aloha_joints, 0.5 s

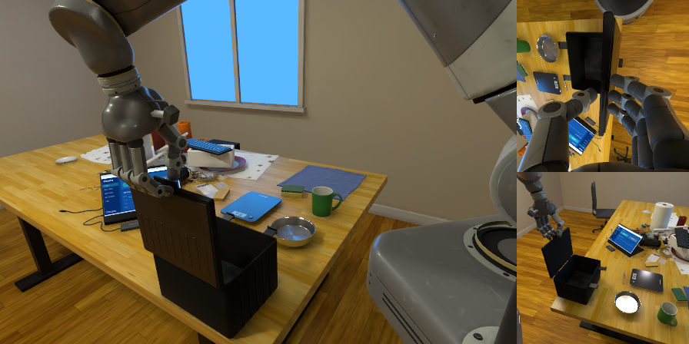R joints -37 32 36 88 -59 90 -79, 380 470 373, 18 -18 -97, -66 70 -26, 19, tips 0 -22 175, 30 20 177, 0 20 177, -30 21 178. Torso joints 811. Camera -174 382 585, 92 -16 -37, -19 -98 -4
[-0.648, 0.552, 0.625, 1.532, -1.032, 1.567, -1.378, 0.12, 0.000, -0.022, 0.175, 0.030, 0.020, 0.177, 0.000, 0.020, 0.177, -0.030, 0.021, 0.178, 0.811]

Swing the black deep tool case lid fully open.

[-0.726, 0.585, 0.593, 1.496, -1.104, 1.631, -1.356, 0.22, 0.000, -0.029, 0.176, 0.030, 0.026, 0.177, 0.000, 0.026, 0.177, -0.030, 0.027, 0.178, 0.811]
